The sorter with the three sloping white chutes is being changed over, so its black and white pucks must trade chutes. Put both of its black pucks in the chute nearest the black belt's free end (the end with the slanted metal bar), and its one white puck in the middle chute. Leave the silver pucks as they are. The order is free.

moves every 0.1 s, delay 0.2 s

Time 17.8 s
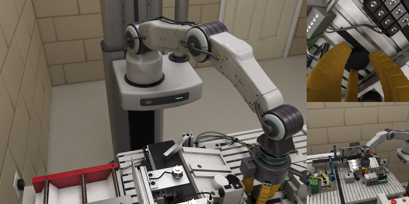C536 R567663370500600500472500404037e534580423

hold
R499500501500500500494
R499499501
R499494500
R498487500
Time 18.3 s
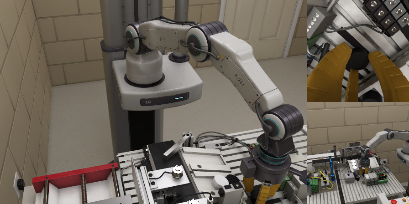C536 R567663370500600500472500404036e534579423

R498479500
R499475500
R499473500
R499474500
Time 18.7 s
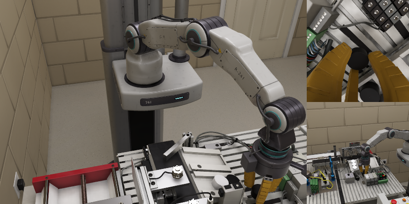C536 R566657370500600500472500404036e533577424

R499475500
R498477500
R499482501
R499487501
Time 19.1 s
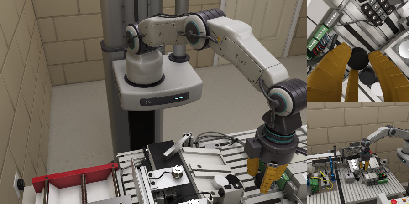C536 R567646370500600500472500404036e532572425

hold
hold
hold
hold
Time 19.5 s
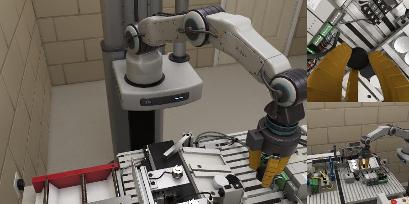C536 R567642370500600500472500404036e532570426

R493497506500491500500
R486495513500481500500
R478493521500474499500
R472495527500470500500
R468497531500468500500
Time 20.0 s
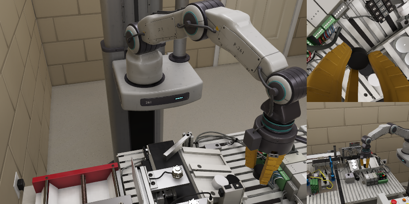C536 R564641373500600500485500401036e530565428

R467500532500467500500
R470504530501467500500
R473507527501467501500
R479507520501472501500
